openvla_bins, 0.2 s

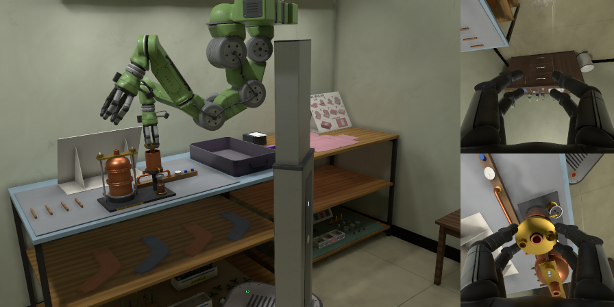R -356 -44 1856, 5 96 27, 31 24 -92, 56, tips 19 -37 146, 18 35 146, -18 34 146, -18 -36 147. L -381 -117 1296, -49 87 -1, 42 22 -88, 45, tips 18 31 146, 18 -31 147, -18 -31 147, -18 31 146. Base. Camera 1454, -4 -96 -26

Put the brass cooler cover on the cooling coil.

128 137 130 127 129 129 83 128 128 128 128 128 128 128 128 128 128 128 128 128 128 128 128 128 128 93 128 128 128 128 128 128 128 128 128 128 128 128 128 128 128
